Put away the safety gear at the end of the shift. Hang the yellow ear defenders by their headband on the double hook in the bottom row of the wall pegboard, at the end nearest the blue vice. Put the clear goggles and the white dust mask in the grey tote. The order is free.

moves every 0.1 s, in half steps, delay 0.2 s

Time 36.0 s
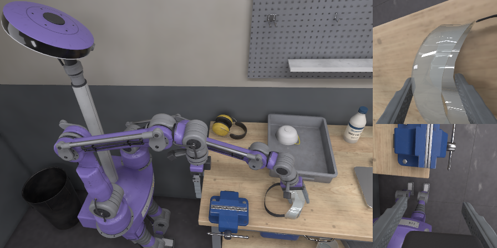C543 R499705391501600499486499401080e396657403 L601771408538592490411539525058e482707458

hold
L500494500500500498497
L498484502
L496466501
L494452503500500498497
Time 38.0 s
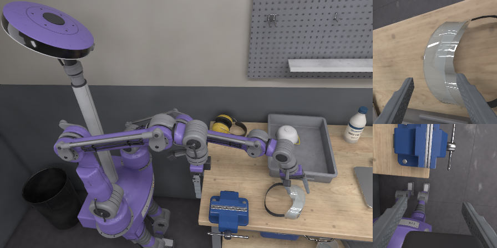C543 R499705391501600499486499401080e396657403 L598757411536593487410538522062e480701461

L502500543469488518503
L503498539467488518500
L501500533467488518500
L501502524467490518500
L501502518467490518503
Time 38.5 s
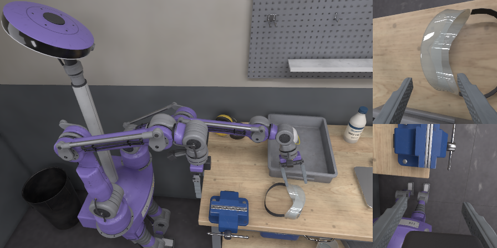C543 R499705391501600499486499401080e396657403 L598757422525591466404528504065e482699470

L500502512467488518500
L499502506469488518500
L498506498480492513500
L501510494489496507500
L504518486
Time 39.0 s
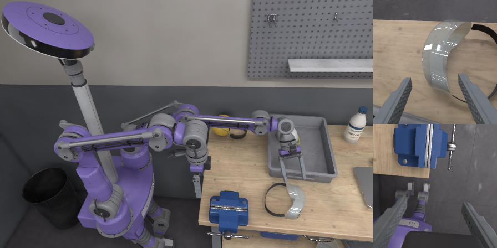C543 R499705391501600499486499401080e396657403 L598758425516581443401511488068e485701478

L506528483498500500497
L508536475
L508540469
L507540467
L506536469
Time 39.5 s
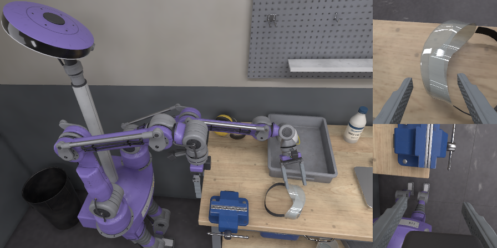C543 R499705391501600499486499401080e396657403 L600764420515579441401509486065e487706477

L505526477
L504516484
L503506492
hold
L500500500
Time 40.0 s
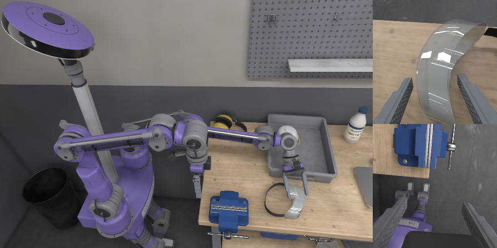C543 R499705391501600499486499401080e396657403 L601772414515579441401509487065e490713474

hold
L500500500500500500461
hold
hold
hold
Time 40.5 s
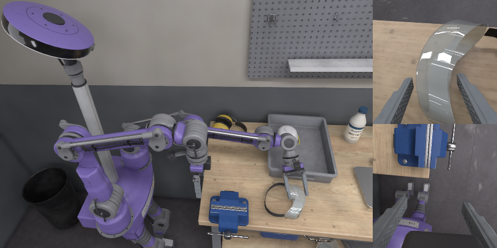C543 R499705391501600499486499401080e396657403 L601772414515579441401509486056e490713474

hold
hold
L502498500
L502488502
L497472506
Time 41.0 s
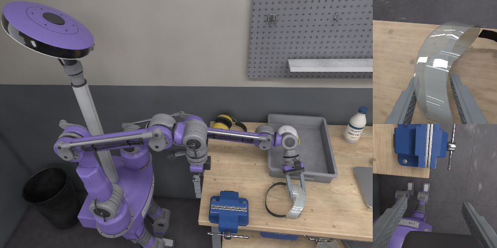C543 R499705391501600499486499401080e396657403 L601771414514579440401507487044e491715474

L491456507
L487442508
L484436510
L486440510
L487448508
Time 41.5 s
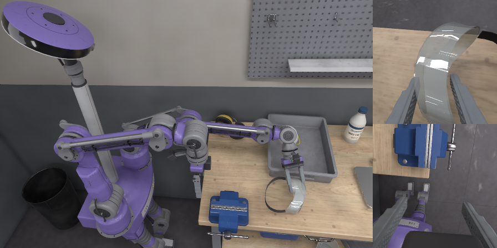C543 R499705391501600499486499401080e396657403 L599761415516579441401509486043e488707475

L491462505
L495476503
hold
hold
hold
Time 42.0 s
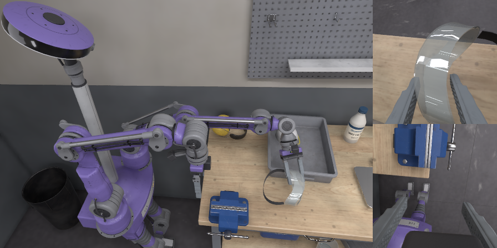C543 R499705391501600499486499401080e396657403 L596750417515579441401509486043e485701476

L503494506500496502500
L505486519500492502500
L509476538500484502500
L513468554498476502500
L518472571498468502500
L523482584497464504500
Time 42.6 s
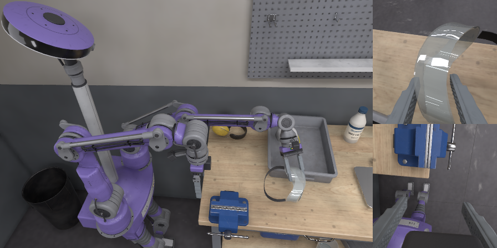C543 R499705391501600499486499401080e396657403 L598747421518579442402508480043e484699477

L531490595497464504500
L536496600497464504500
L540500601497464504500
L542500601499464504500
L543500597499464504500
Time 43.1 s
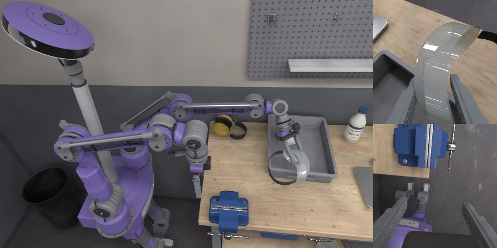C543 R499705391501600499486499401080e396657403 L605743444534579448413504450043e480691485

L540500590497466504500
L535504582498470502500
L530514575500476502500
L527534564500484502500
L524554556500490500500
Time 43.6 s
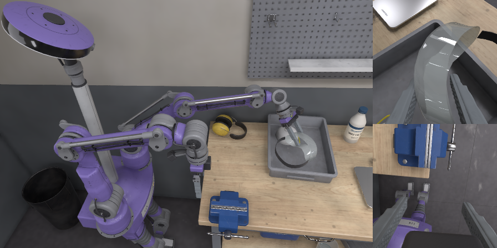C543 R499705391501600499486499401080e396657403 L616743470545579459433500426043e483695492

L519558537500494500500
L509552519500496500500
L503546505
L502544502
L502544500
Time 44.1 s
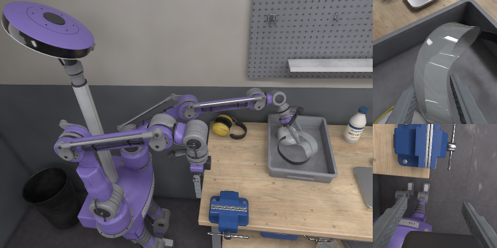C543 R499705391501600499486499401080e396657403 L622756482549579464441500420043e486702497

L504542503
L502538500
L500532502
L500520500
L500512500
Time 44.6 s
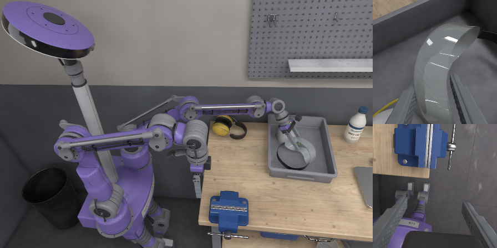C543 R499705391501600499486499401080e396657403 L622767483549580464441500419043e488705497

hold
hold
hold
L500502500500500502515
L500504500500500502523
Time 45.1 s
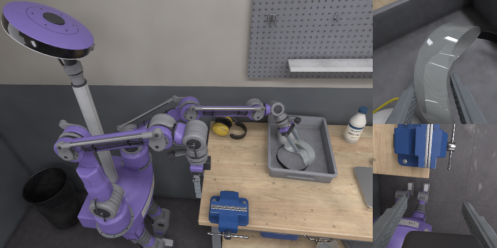C543 R499705391501600499486499401080e396657403 L622770483549579464441500419043e488705497

L500506500
L500506500
hold
hold
hold
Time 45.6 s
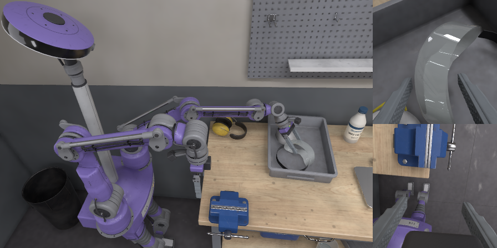C543 R499705391501600499486499401080e396657403 L622771483548580464441499419066e488706497

hold
L500492500
L497484504
L493470507
L488458512
L479450517
L473446522
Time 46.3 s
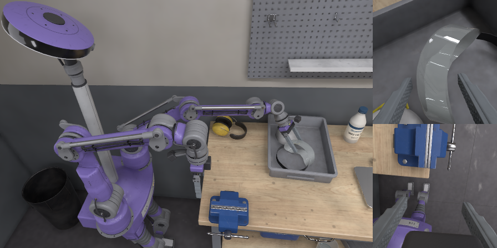C543 R499705391501600499486499401080e396657403 L622768484548580464441499419066e487704497

L466446526
L460450527
L451454530502498502500
L443456534503494505500
L430458539505494507500
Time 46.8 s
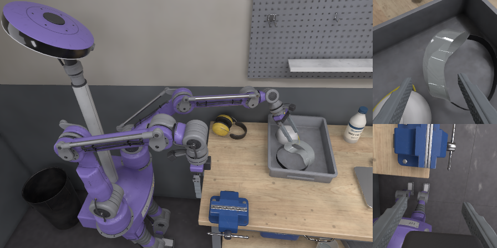C543 R499705391501600499486499401080e396657403 L614754489548580464441499419066e480692499

L419464543505494507500
L415474543503494506500
L416486539503494508500
L414498538505494509500
L412504538505494509500
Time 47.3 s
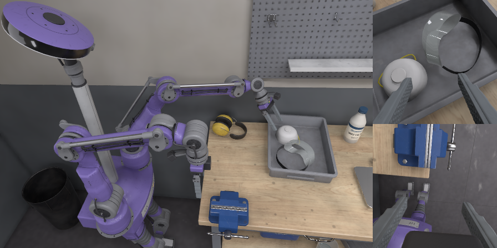C543 R499705391501600499486499401080e396657403 L594744500546583469445499416066e463675499

L408504536505494509500
L406502533505494509497
L406502533505494509497
L406504533505494507500
L407506531505494507500
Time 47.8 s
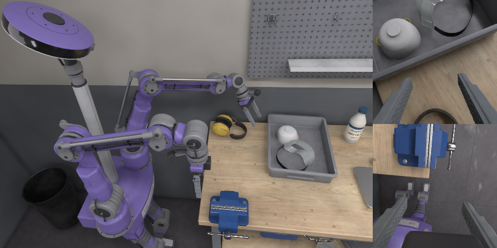C543 R499705391501600499486499401080e396657403 L570744510542587475451499413066e446664498

L407506529505494509500
L413508530505494509500
L419508529505494509500
L426510526505494507500
L432514525503496505500
